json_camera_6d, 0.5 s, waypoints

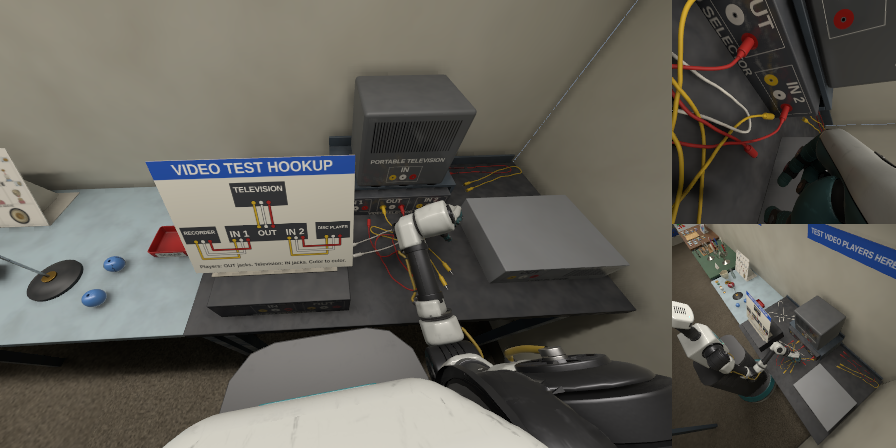R 347 29 695, 57 60 56, 20 -77 61, 12, tips 15 28 125, 15 65 125, 7 44 75, -10 40 66, -21 39 59. Base. Head -9 52. Camera 661, 0 -60 -80
{"arm": {"position": [0.347, 0.029, 0.695], "rotation": [-0.796, 0.235, 0.557, 0.200, -0.768, 0.609], "gripper": 0.012, "thumb": [0.015, 0.028, 0.125], "index": [0.015, 0.065, 0.125], "middle": [0.007, 0.044, 0.075], "ring": [-0.010, 0.040, 0.066], "little": [-0.021, 0.039, 0.059]}, "base": [0.000, 0.000, 0.000], "head": [-0.151, 0.900]}

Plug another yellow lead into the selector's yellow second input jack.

{"arm": {"position": [0.346, 0.080, 0.683], "rotation": [-0.527, -0.047, 0.849, 0.725, -0.546, 0.420], "gripper": 0.011, "thumb": [0.015, 0.028, 0.124], "index": [0.015, 0.065, 0.125], "middle": [0.006, 0.044, 0.074], "ring": [-0.010, 0.040, 0.066], "little": [-0.021, 0.039, 0.059]}, "base": [0.000, 0.000, 0.000], "head": [-0.151, 0.900]}
